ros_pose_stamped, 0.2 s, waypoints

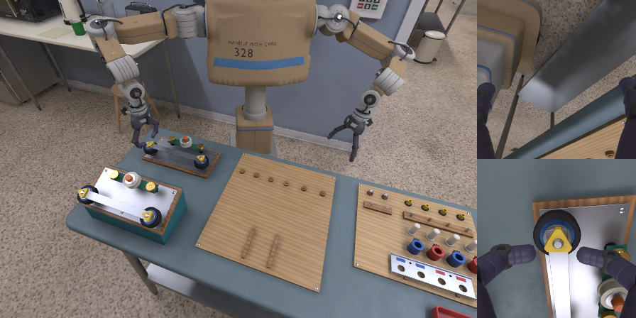R 290 -449 967, 0 0 -100, -87 49 0, 38, tips 0 -28 130, 0 27 131. L 292 340 916, 9 -24 -97, 94 34 0, 126, tips 0 75 146, 0 -74 147. Base. Camera 1078 -120 1653, -70 3 -71, 4 100 0
right_pose: {position: {x: 0.2896, y: -0.4494, z: 0.9666}, orientation: {x: 0.506, y: -0.862, z: -0.001, w: 0.002}}
right_gripper: {position: 0.0379}
right_thumb: {thumb_x: 0.0000, thumb_y: -0.0276, thumb_z: 0.1302}
right_index: {index_x: 0.0000, index_y: 0.0269, index_z: 0.1308}
left_pose: {position: {x: 0.2924, y: 0.3401, z: 0.9156}, orientation: {x: 0.570, y: 0.811, z: -0.074, w: 0.105}}
left_gripper: {position: 0.1261}
left_thumb: {thumb_x: 0.0000, thumb_y: 0.0746, thumb_z: 0.1460}
left_index: {index_x: 0.0000, index_y: -0.0740, index_z: 0.1466}
base: {forward: 0.0000, left: 0.0000, turn_left: 0.000}

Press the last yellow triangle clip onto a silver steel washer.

right_pose: {position: {x: 0.2897, y: -0.4496, z: 0.9653}, orientation: {x: 0.569, y: -0.823, z: -0.001, w: 0.002}}
right_gripper: {position: 0.0382}
right_thumb: {thumb_x: 0.0000, thumb_y: -0.0278, thumb_z: 0.1303}
right_index: {index_x: 0.0000, index_y: 0.0271, index_z: 0.1308}
left_pose: {position: {x: 0.2925, y: 0.3401, z: 0.9155}, orientation: {x: 0.570, y: 0.811, z: -0.074, w: 0.105}}
